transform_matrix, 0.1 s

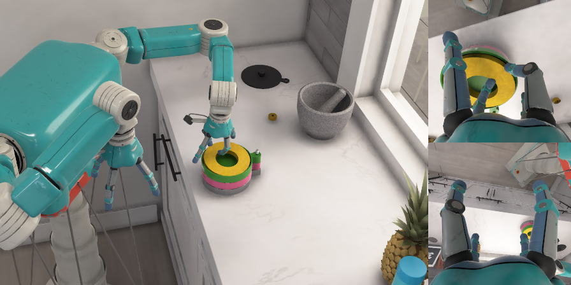R 350 -231 361, 0 0 -100, 0 100 0, 126, tips 0 -73 123, 72 0 123, 0 72 123, -72 0 123. L 389 235 90, -10 5 -99, -91 40 11, 26, tips 0 20 122, 83 0 119, 0 -19 123, -75 0 122. Base. Camera 839 -1039 1284, -25 71 -66, 94 35 2
right matrix: -1.000 0.000 -0.003 0.350 0.000 1.000 0.002 -0.231 0.003 0.002 -1.000 0.361; gripper: 0.126; thumb: 0.000 -0.073 0.123; index: 0.072 0.000 0.123; middle: 0.000 0.072 0.123; ring: -0.072 0.000 0.123
left matrix: -0.407 -0.908 -0.096 0.389 -0.913 0.404 0.054 0.235 -0.010 0.110 -0.994 0.090; gripper: 0.026; thumb: 0.000 0.020 0.122; index: 0.083 0.000 0.119; middle: 0.000 -0.019 0.123; ring: -0.075 0.000 0.122
base: 0.000 0.000 0.000

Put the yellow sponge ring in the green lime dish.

right matrix: -1.000 0.000 -0.003 0.350 0.000 1.000 0.002 -0.232 0.003 0.002 -1.000 0.361
left matrix: -0.408 -0.908 -0.095 0.389 -0.913 0.404 0.054 0.234 -0.010 0.109 -0.994 0.091; gripper: 0.011; thumb: 0.000 0.001 0.112; index: 0.084 0.000 0.118; middle: 0.000 0.008 0.105
